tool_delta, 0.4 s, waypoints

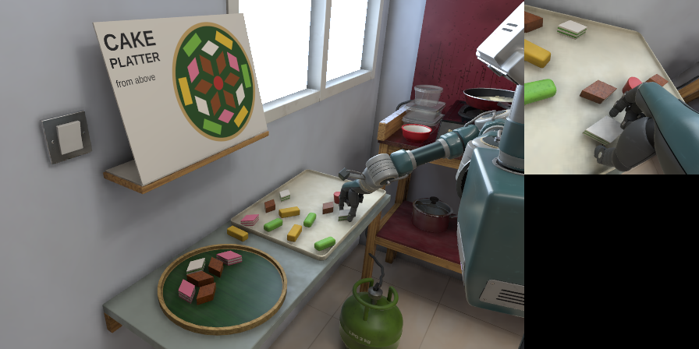R 270 641 1103, -14 99 -3, -22 0 98, 31, tips 15 15 124, 15 78 125, 7 44 74, -10 40 66, -21 39 59. Base. Camera 666, 0 42 91, 100 -1 0

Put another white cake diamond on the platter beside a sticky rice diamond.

R500500500500500500493t500506500i500494500m500500499r500500499l500500500 B500500500
